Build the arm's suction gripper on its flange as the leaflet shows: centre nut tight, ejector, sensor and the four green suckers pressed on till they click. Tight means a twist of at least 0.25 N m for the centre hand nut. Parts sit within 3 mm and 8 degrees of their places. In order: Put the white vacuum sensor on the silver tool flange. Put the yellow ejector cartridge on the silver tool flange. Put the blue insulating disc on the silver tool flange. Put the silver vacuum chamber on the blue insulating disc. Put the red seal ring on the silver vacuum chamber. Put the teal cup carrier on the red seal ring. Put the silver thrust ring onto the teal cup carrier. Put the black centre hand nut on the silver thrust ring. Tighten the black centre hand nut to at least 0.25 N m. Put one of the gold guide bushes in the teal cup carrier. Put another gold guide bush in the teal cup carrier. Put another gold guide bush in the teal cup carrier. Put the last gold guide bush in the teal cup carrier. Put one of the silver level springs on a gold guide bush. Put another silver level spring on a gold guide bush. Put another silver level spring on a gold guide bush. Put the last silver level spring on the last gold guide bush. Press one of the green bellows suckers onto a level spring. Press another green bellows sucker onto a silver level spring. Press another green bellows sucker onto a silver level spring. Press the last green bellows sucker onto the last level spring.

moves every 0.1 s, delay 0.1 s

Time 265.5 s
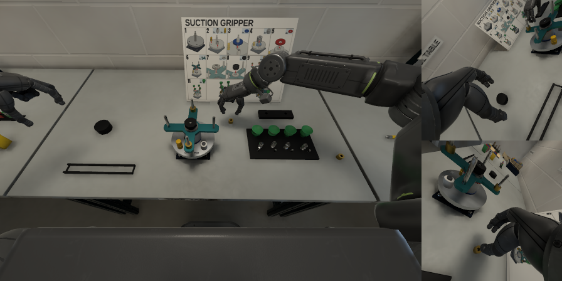C558 R520605350500600499403500524034t513516605i520562605m506563606r492534555l482533550e599546300 L401566315500600500458500409064t512499605i520422605m505422605r491466556l482467550e372554230 E500557

R507525506e498510501
R503514502
R501507500
R501504499
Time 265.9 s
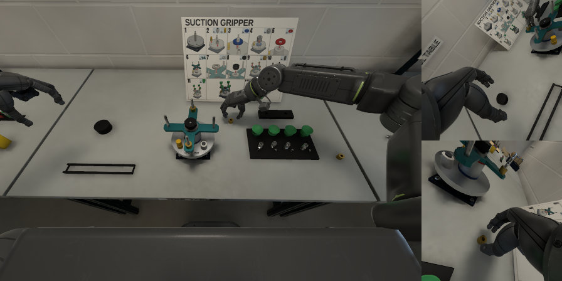C558 R521612352500600500403500525034t513516605i520562605m506563606r492534555l482533550e598549300 L401566315500600500458500409064t512499605i520422605m505422605r491466556l482467550e372554230 E500557

hold
hold
hold
hold
R500507499
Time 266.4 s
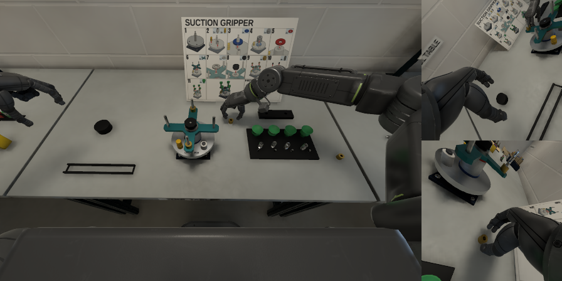C558 R521612352500600500403500525034t513516605i520562605m506563606r492534555l482533550e598549300 L401566315500600500458500409064t512499605i520422605m505422605r491466556l482467550e372554230 E500557

R500513500
R500517500
R500515499
R500511499
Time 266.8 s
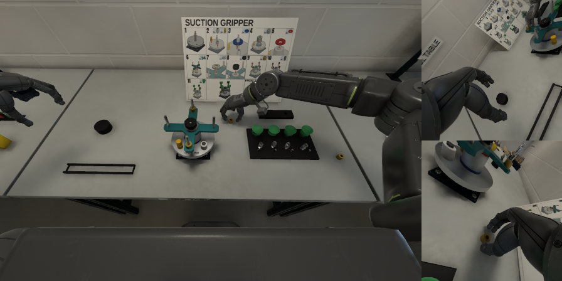C558 R521617352500600500403500525034t513516605i520562605m506563606r492534555l482533550e597552301 L401566315500600500458500409064t512499605i520422605m505422605r491466556l482467550e372554230 E500557

hold
hold
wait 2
R501499499t500506500i500494500m500494500
hold
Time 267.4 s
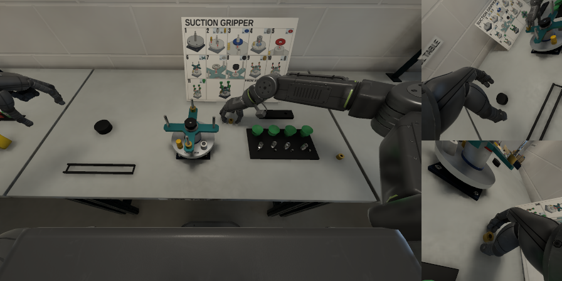C558 R521618352500600500403500525034t513516605i520562605m506562606r492534555l482533550e597553301 L401566315500600500458500409064t512499605i520422605m505422605r491466556l482467550e372554230 E500557

Ri500494500m500494500
Rt499505500i500494500m500494500
Rt499505500i500494500m500494500
Rt500505500i500494500m500494500
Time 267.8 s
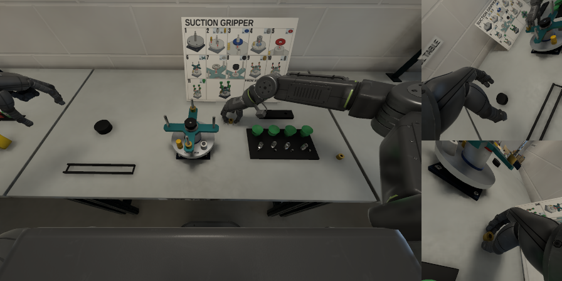C558 R521618352500600500403500525019t513523605i520554606m506554606r492534555l482533550e597553301 L401566315500600500458500409064t512499605i520422605m505422605r491466556l482467550e372554230 E500557

Rt500505500i499494500m500494500
Rt500502499i499498499m500498499
Rt501507498i499497499m499497498r500500499l500500499
Rt501510497m499497498r500500497l500500498
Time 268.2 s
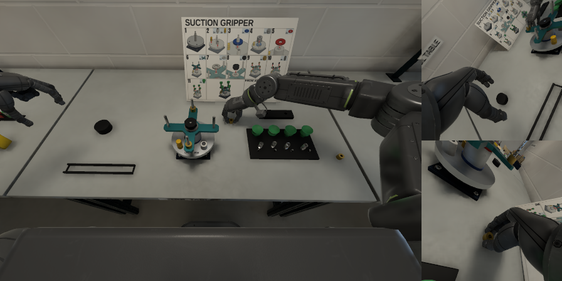C558 R521618352500600500403500525014t512524605i520550606m506551606r492534555l482533550e597553301 L401566315500600500458500409064t512499605i520422605m505422605r491466556l482467550e372554230 E500557

Ri500497499
Ri499495498m500496498l500500498
R501497499r500500498l500500498
R501494499t500506499i499497499m500496499r500500498
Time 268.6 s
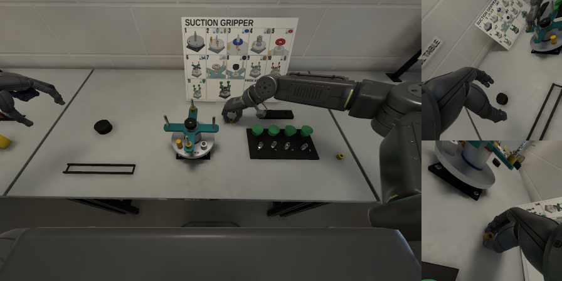C558 R521618352500600500403500525012t513526605i520550605m505551605r492534553l482533548e597552301 L401566315500600500458500409064t512499605i520422605m505422605r491466556l482467550e372554230 E500557

R500486498r500500498l500500498
R499478498500499500500r500501498
R495467496500496500500l500501499
R487456492500493500500e496479503 Le500499502
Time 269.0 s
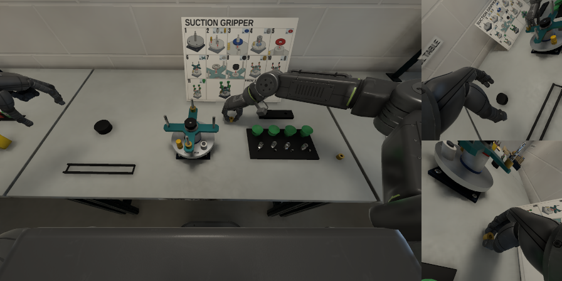C558 R521614352500600500403500525012t512525605i520550605m505551606r492534550l482533546e598550301 L401566315500600500458500409064t512499605i520422605m505422605r491466556l482467550e372554230 E500557

R479448488500491500500e491475506
R472445484500489500500e488474507
R468445482500488500500t500507498m500496498e483474509
R466445481500488500500t500508498
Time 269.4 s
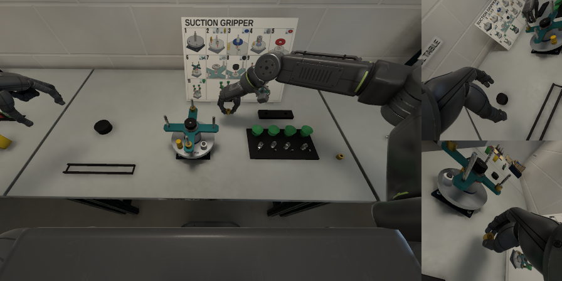C558 R514598348500600500401500515012t512525605i520549605m505551606r492535550l482534545e595542303 L401566315500600500458500409064t512499605i520422605m505422605r491466556l482467550e372554230 E500557

R465446480500487500500t500509497i500497499r499501499l500500499
R463447479499487500500t500507498
R460451478499486500500i500498499
R456457476500487500500m500495498e465480512
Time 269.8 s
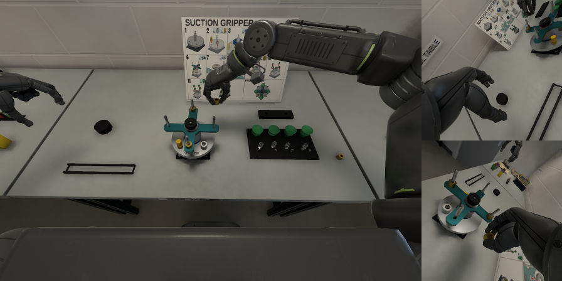C558 R502580342500600500400500501012t512526605i520549605m505551606r491535549l482534544e587534306 L401566315500600500458500409064t512499605i520422605m505422605r491466556l482467550e372554230 E500557

R451466473500487501500t500506499e462483512
R446476471500487501500r500500501l501500501e458487512
R444488469500488501500t500506498e454491512
R443498469500488500500m500496498e452496511
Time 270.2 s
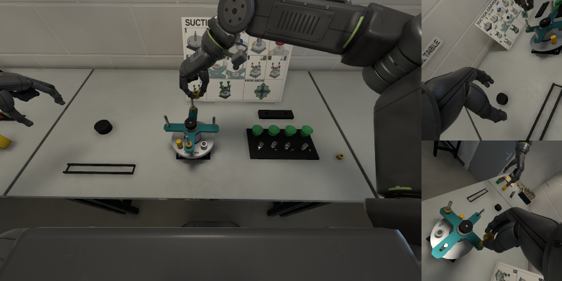C558 R486570334500600500401500486012t512526605i520549605m505551606r491535549l482534545e574529310 L401566315500600500458500409064t512499605i520422605m505422605r491466556l482467550e372554230 E500557

R451507473500490500500e457502509
R463515479500492501500t500507498m500495498e467507507
R477518486t500508498r500500499l500500499
R489515492i499497500
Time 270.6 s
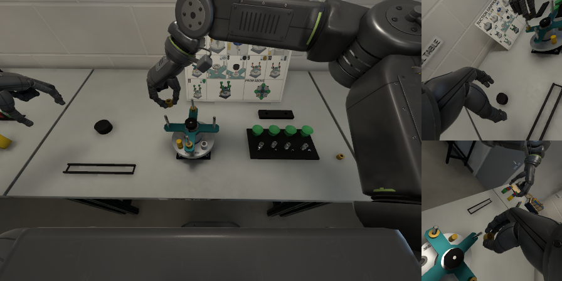C558 R470572326501600500403501475012t512526604i520549605m506551606r491536550l482534545e563530312 L401566315500600500458500409064t512499605i520422605m505422605r491466556l482467550e373554230 E500557

R496510496500499501500
R500506498r500500499
Rt500507498i500498499
Rt500506499i500499499
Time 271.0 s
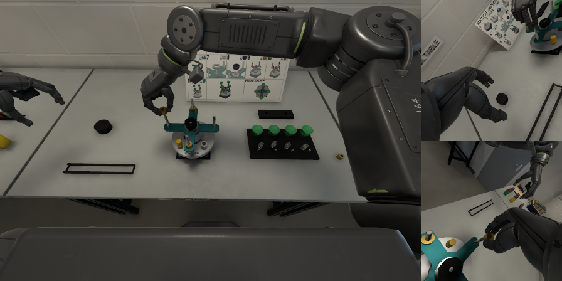C558 R468576325500600500403500474012t512526604i520549606m506551606r491535549l482534544e561532313 L401566315500600500458500409064t512499605i520422605m505422605r491466556l482467550e372554230 E500557

R501500499r500500501
Rl500500501
hold
hold
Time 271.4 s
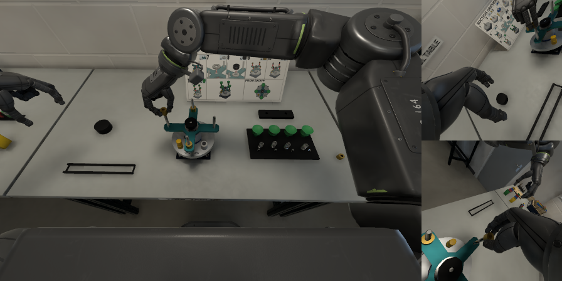C558 R468576325500600500403500474012t512526605i520549605m506551606r491535550l482534545e562532313 L401566315500600500458500409064t512499605i520422605m505422605r491466556l482467550e373554230 E500557

R501500498
R501500497
R501501497
R501503498
R501505499
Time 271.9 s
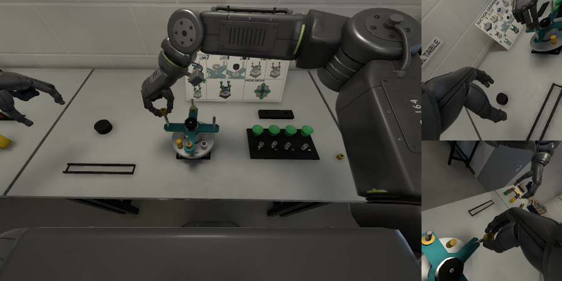C558 R468576324500600500403500474012t512526605i520549605m506551606r491535550l482534545e562532313 L401566315500600500458500409064t512499605i520422605m505422605r491466556l482467550e373554230 E500557

R501507499
R501507499
R502507499t501507498
R502507499
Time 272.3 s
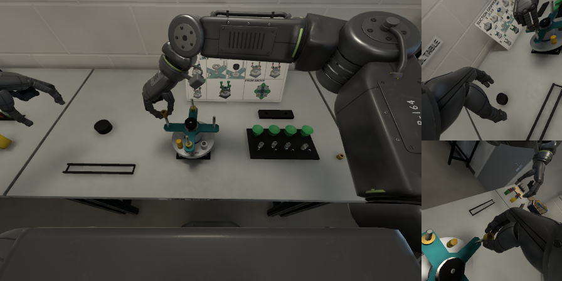C558 R468579324500600500403500474012t512526605i520549605m506551606r491535550l482534545e562533313 L401566315500600500458500409064t512499605i520422605m505422605r491466556l482467550e373554230 E500557

R501507499
R501507499
R501507498
R501506498
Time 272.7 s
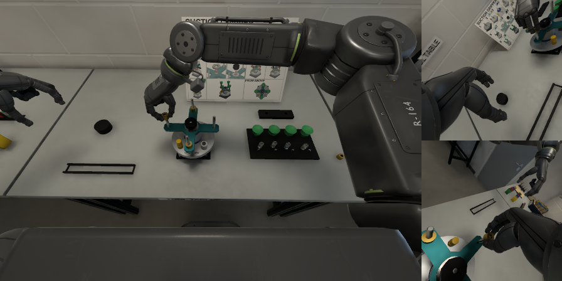C558 R468581324500600500403500474012t512526605i520549605m506551606r491535550l482534545e562535313 L401566315500600500458500409064t512499605i520422605m505422605r491466556l482467550e372554230 E500557

R501506499
R501506499
R501507499
R501507499
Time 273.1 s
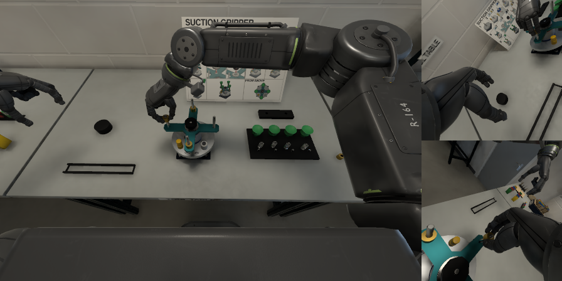C558 R468583324500600500403500474012t512526605i520549605m506551606r491535550l482534545e562536313 L401566315500600500458500409064t512499605i520422605m505422605r491466556l482467550e372554230 E500557

R501507499
R501507499
R501507499
R501507499
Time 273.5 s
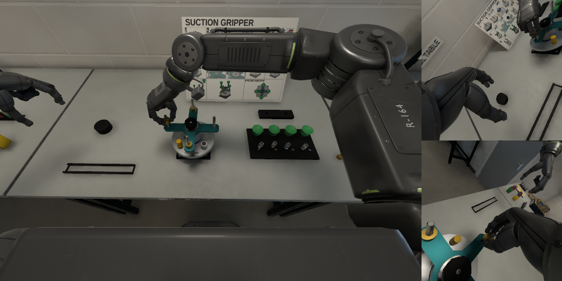C558 R468586324500600500403500474012t512526605i520549605m506551606r491535550l482534545e562537314 L401566315500600500458500409064t512499605i520422605m505422605r491466556l482467550e373554230 E500557

R501507498
R501507498
R501507499e499499500
R501506499e499499500
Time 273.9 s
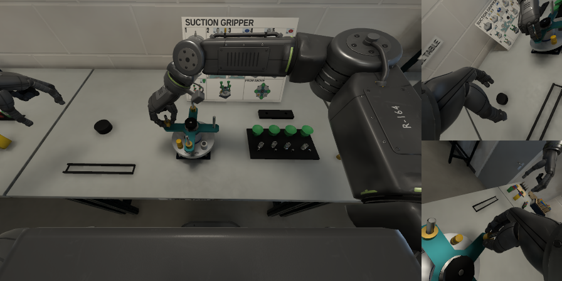C558 R468589324500600500403500474012t512526605i520549605m506551606r491535550l482534545e562538314 L401566315500600500458500409064t512499605i520422605m505422605r491466556l482467550e373554230 E500557

R501505499e499500500
R501505499e497504501
R501504499
R501503499
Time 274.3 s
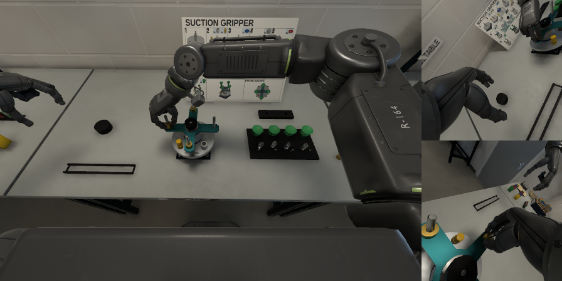C558 R468591324500600500403500474012t512526605i520549605m506551606r491535550l482534545e561539314 L401566315500600500458500409064t512499605i520422605m505422605r491466556l482467550e373554230 E500557

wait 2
Rt501505499i500499500m499496498
Rt500502500m500499500
Rt500499500i500501500m500501500
Rt500499500i500502500m500501500
Rt500498500i500503500m500502500
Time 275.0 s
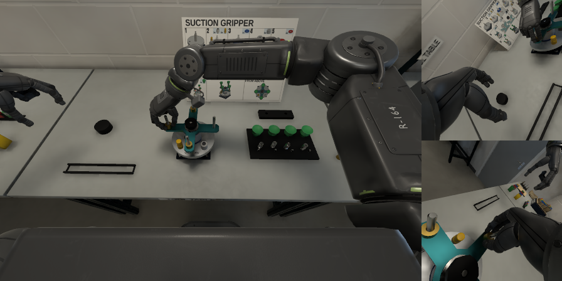C558 R468591324500600500403500474014t512525605i520550605m506552605r491535550l482534545e561539314 L401566315500600500458500409064t512499605i520422605m505422605r491466556l482467550e372554230 E500557

Rt500497500i500503500m500503500
Rt500493500i500507500m500507500r500500501l500500501
Rt500488500i500510500m500512500
Rt500488500m500511500r500500502l500500501
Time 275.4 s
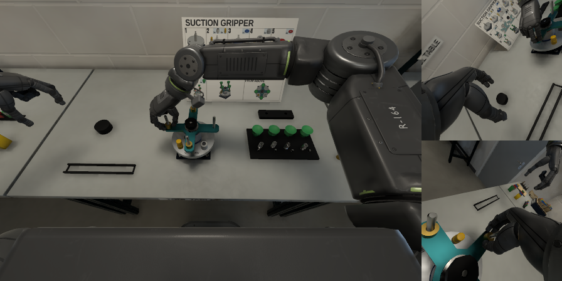C558 R468591324500600500403500474025t512521604i520557605m506559605r491535550l481534546e561539314 L401566315500600500458500409064t512499605i520422605m505422605r491466556l482467550e373554230 E500557

Rt500489500m500505500l500500501
Rm500499500r500500502l501498503
hold
R501498499t501498500r500500502
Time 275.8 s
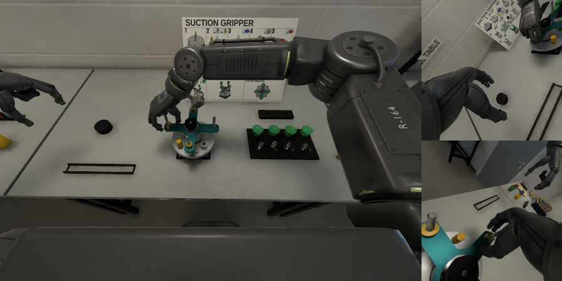C558 R468591324500600500403500474038t512512604i520562605m506563605r491535553l482533548e561539314 L401566315500600500458500409064t512499605i520422605m505422605r491466556l482467550e373554230 E500557

R501488499l500500501
R503475499t501501500
R509459498500501500500t500505500r500499501l500500501
R519451497e517473493
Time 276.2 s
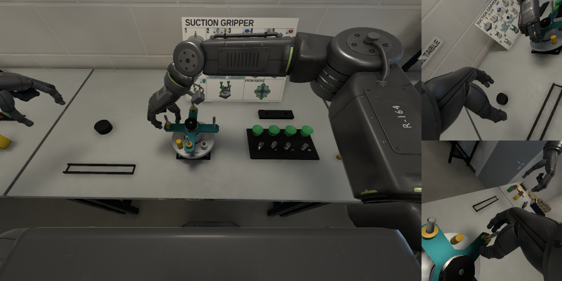C558 R469585324500600500403500474038t513512604i520562605m506562605r492535554l482533550e562536313 L401566315500600500458500409064t512499605i520422605m505422605r491466556l482467550e373554230 E500557

R537457496500503500500t499504500e533477490
R554471494500504500500r500499501e551484485
R567485493500506500500e561494481
R573494493500506500500e567499475
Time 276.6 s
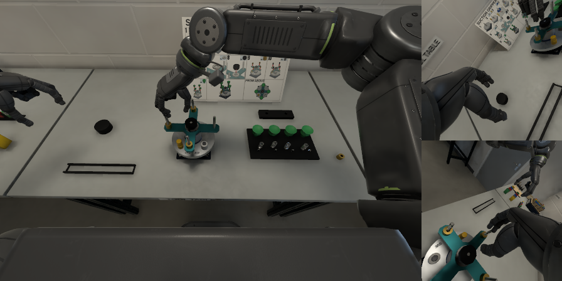C558 R483574323499600501402499478034t512516604i520562605m506562605r492534555l482532550e577530309 L401566315500600500458500409064t512499605i520422605m505422605r491466556l482467550e373554230 E500557

R575498492499507499500t500501500
R575501492499507499500
R574504492499507499500
R574507492499507499500e558512457
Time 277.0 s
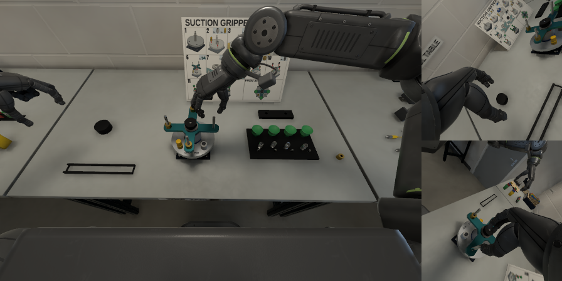C558 R506574321499600501401499486033t512516604i520562605m506562605r492534555l482532550e598532299 L401566315500600500458500409064t512499605i520422605m505422605r491466556l482467550e372554230 E500557

R574512492499508499500e554514453
R573516492499508499500e551516449
R572520492500508499500e545517447
R572523492500508499500
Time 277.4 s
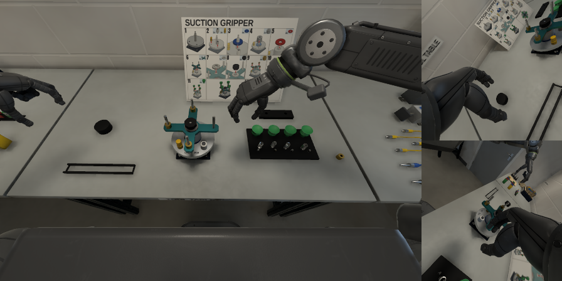C558 R530578319499600500400499495033t512517604i520562605m506562605r492534555l482532550e615537283 L401566315500600500458500409064t512499605i520422605m505422605r491466556l482467550e372554230 E500557

R571525492500508499500
R571525492499508499500
R570526492499508499500
R570526492499508499500
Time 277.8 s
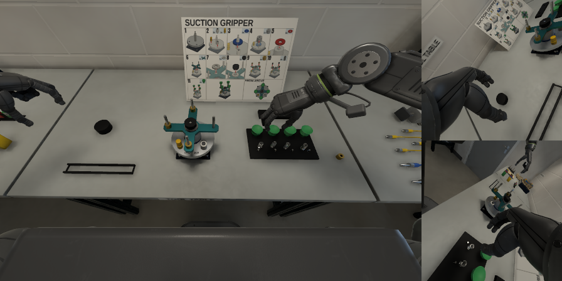C558 R552586318499600500400499504033t512517604i520562605m506562605r492534555l482532550e626543265 L401566315500600500458500409064t512499605i520422605m505422605r491466556l482467550e372554230 E500557

R570526492500508499500
R571526492500508499500
R571526492500507499500
R571526493500507499500
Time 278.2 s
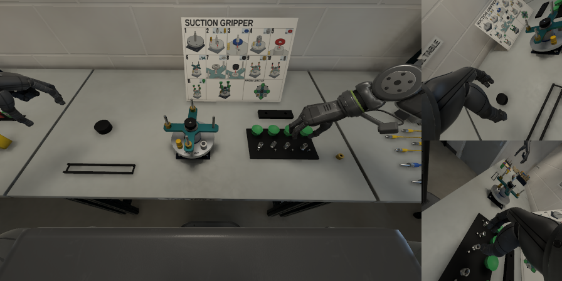C558 R574594316499600501401499513033t512517604i520562605m506562605r492534555l482532550e630547249 L401566315500600500458500409064t512499605i520422605m505422605r491466556l482467550e372554230 E500557

R571526492499507499500
R571526492499507499500
R570527492500507499500
R568527493500506499500
